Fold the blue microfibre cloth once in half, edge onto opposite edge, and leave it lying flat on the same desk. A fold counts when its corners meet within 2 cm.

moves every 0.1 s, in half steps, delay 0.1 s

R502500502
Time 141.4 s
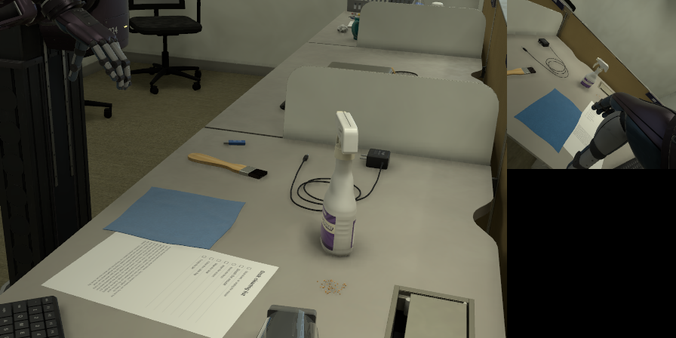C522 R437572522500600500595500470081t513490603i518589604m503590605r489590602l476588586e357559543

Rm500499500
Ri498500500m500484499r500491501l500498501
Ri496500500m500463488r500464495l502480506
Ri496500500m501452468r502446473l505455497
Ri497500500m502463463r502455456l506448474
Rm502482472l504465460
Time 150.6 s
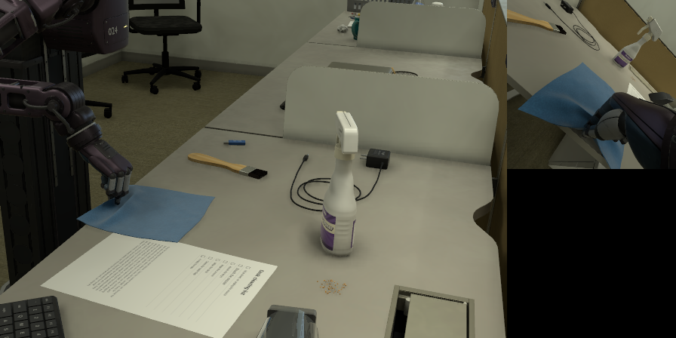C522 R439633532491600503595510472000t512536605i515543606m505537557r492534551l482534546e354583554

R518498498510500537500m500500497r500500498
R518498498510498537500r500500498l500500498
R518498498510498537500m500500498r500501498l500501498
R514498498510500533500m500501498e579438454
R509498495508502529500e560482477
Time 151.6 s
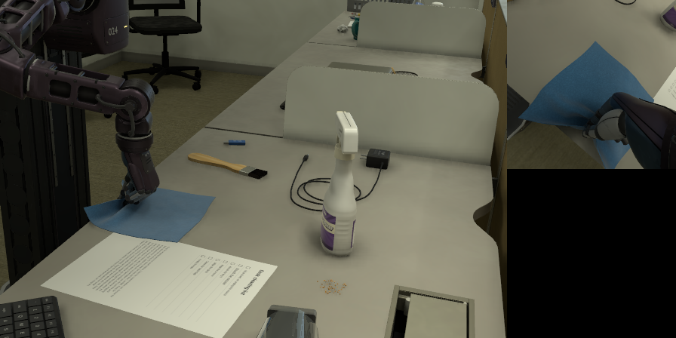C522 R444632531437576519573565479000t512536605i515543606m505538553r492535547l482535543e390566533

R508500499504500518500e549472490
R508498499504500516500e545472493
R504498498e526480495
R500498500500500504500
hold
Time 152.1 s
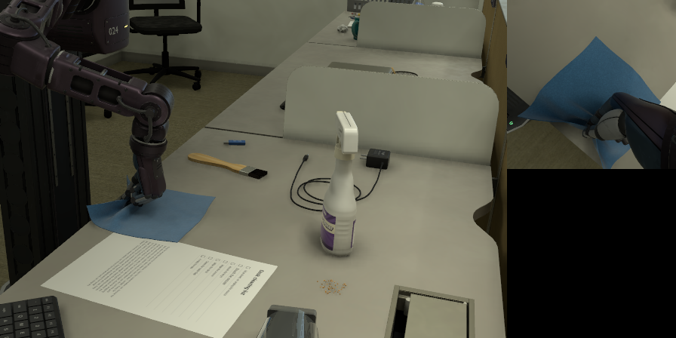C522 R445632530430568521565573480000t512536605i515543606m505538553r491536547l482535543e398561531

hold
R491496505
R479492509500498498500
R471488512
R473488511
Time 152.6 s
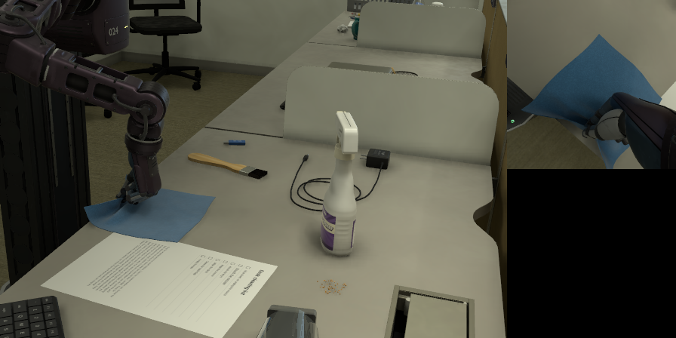C522 R441630532430568521566573481000t512536605i515543606m505538553r491536547l482535543e394559531

R485492508
hold
hold
hold
R504500498500514500500
R505498493498528500500
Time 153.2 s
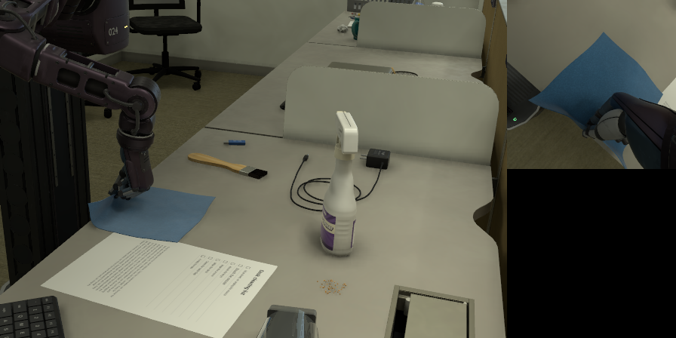C522 R439629532430568521565573480000t512536605i515543606m505538553r491536547l482535543e392558531

R505498491498536500500
R505496491500536500500
R505496491500536500500
R507496493500534500500
R513496492498522498500
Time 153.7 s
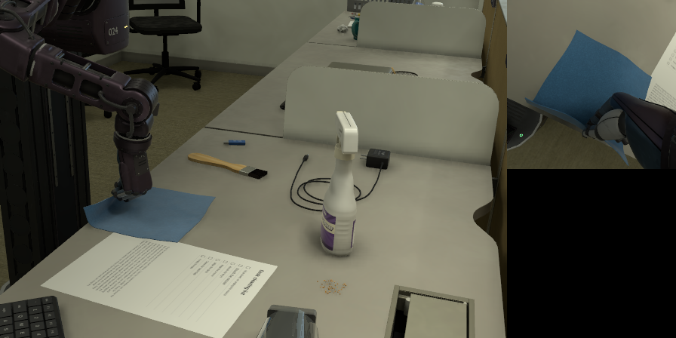C522 R441629531439568540557573463000t512536605i515543606m505538553r491536547l482535543e392558531

R519496492
R515498494498500498500
hold
hold
hold
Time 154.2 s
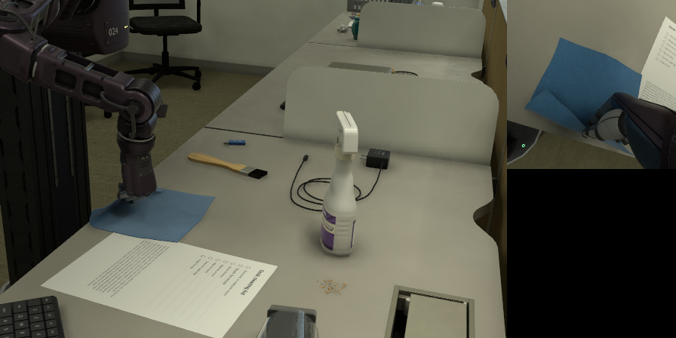C522 R444628529444570545554572457000t512536605i515543606m505538553r491536547l482535543e393558531

hold
R508500503500484498500
R515500504498468498500
R519498506498460498500
R521498506498460496500
R521498506498460496500e522498499
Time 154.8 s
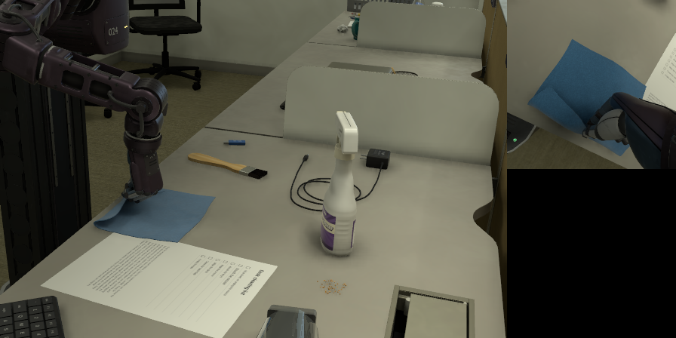C522 R446629529437570533562571467000t512536605i515543606m505538553r491536547l482535543e396560531

R519500506500462498500e520496500
R511498505500476498500
hold
hold
R500500502
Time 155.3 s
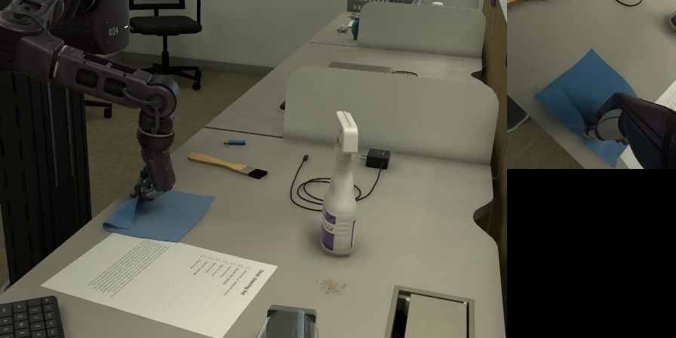C522 R450628529433572516570569483000t511536605i515543606m505538553r491536547l482535543e399560531

hold
R508500499497502494500
R520498496494504481500
R529496492492508471500
R531496490492510469500
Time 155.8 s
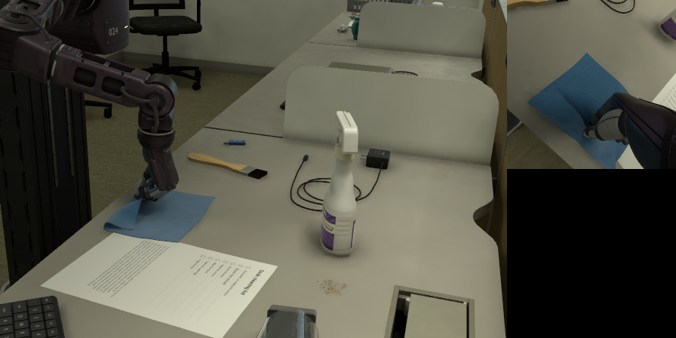C522 R453629528442580516577560479000t511536605i515543605m505538553r491536547l482535543e397559531

R533498490490510467500
R535500490488508467500
R535500490488508467500
R535498490490508467500
R535498490491506473500
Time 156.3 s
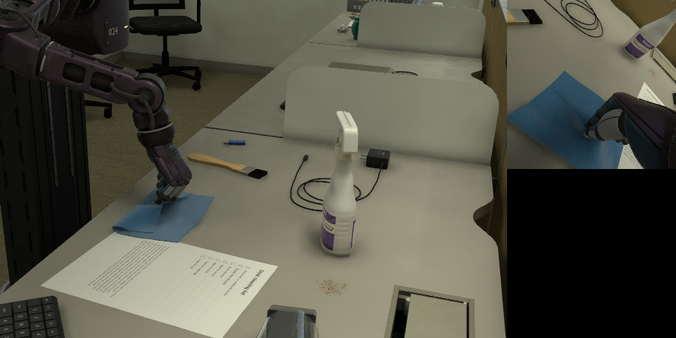C522 R463629525468594511588534468000t511536605i515543605m505538553r491536547l482535543e393558531

R533502490494502485500
R529506492497500494500
R524510495
R514508498
R506504499
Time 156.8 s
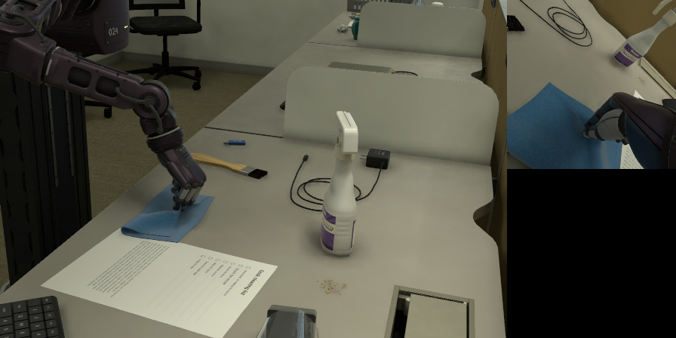C522 R470631522475596509590527466000t511536605i515543605m505538553r491536547l482535543e397560531

R500500502500500498500
hold
hold
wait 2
R506500501500496500500
R514500498500490500500
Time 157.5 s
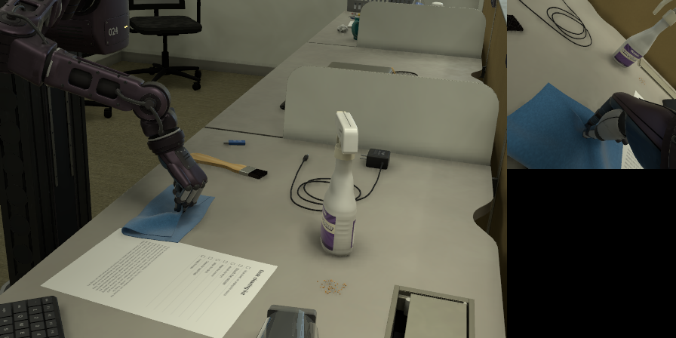C522 R470631522476597509591526466000t511536605i515543605m505538553r491536547l482535543e397560531

R518500498498488500500
R514500498498488500500
R508500501
hold
hold
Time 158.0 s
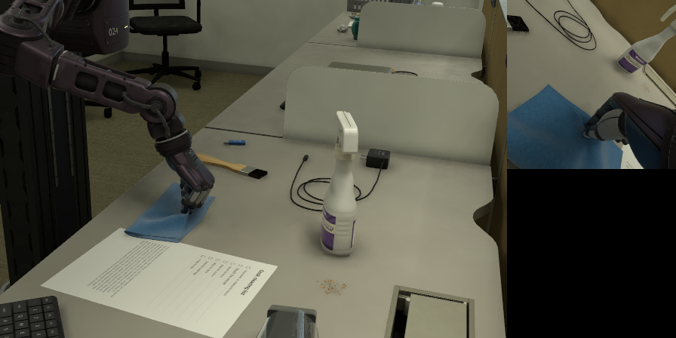C522 R474631522475597507593526474000t511536605i515543605m505538553r491536547l482535543e400561531

hold
hold
hold
R498500502
hold
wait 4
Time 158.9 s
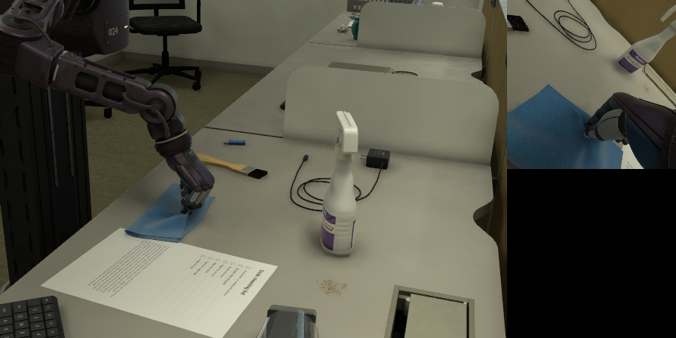C522 R473632522475597507593526474000t511536605i515543605m505538553r491536547l482535543e400561531

hold
Rt502510496i501491496m500500502r500500501l500500501
Rt502495499i499506500m500500505r500499503l501499503
Rt502484499i498521501m500499509r501498507l501498506
Rt502480499i498521500r500499505l500499504
Rt501482499i499518499m500499505
Rt500490500i500507499m500500502r500500502l500500501
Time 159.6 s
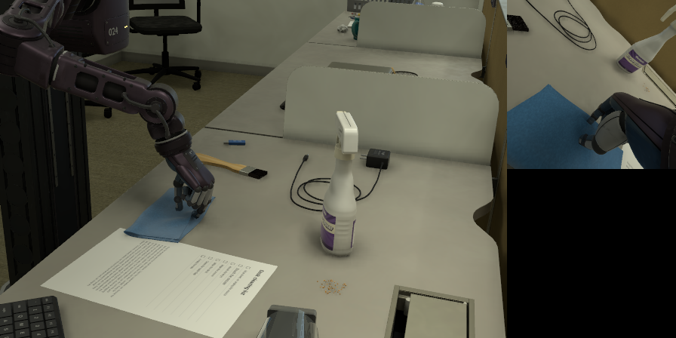C522 R473632522475597507593526474019t513518604i513562605m505536561r491534553l482533548e400561531

Rt500497500i500502500l501499502
Ri500499500
Ri500499500r500500502
R500498502
R514488498500500498500r500500501
R531476492500500496500
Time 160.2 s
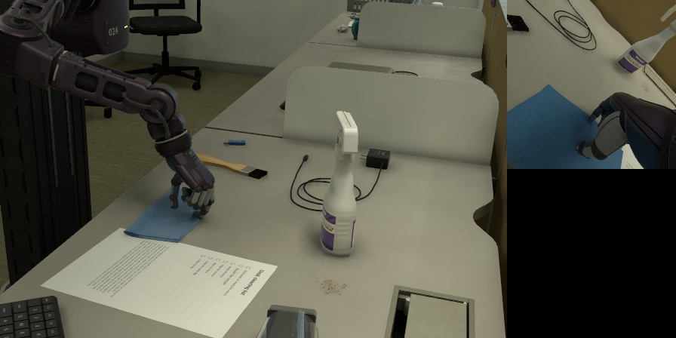C522 R474631521476597507593525474023t513515604i513564605m505537562r492534556l482532550e400561531

R527452493497500492500
R510428499497500490500
R477420509497500488500
R446428519497502488500
R424446523497502488500
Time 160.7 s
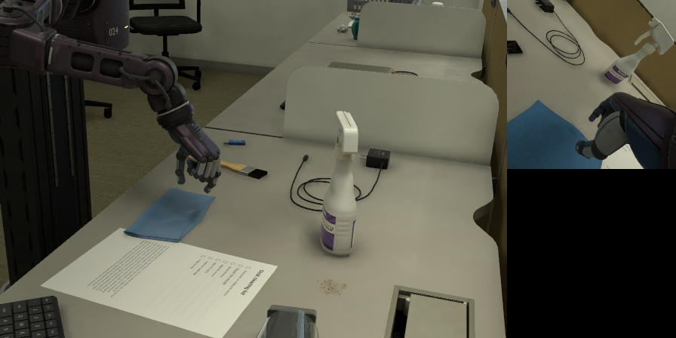C522 R473615522484599504595517473023t513515604i513564605m505537562r492534556l482532550e392555531

R417462526499500488500
R426478525499500490500
R444490519499500494500
R469498512
R489500505
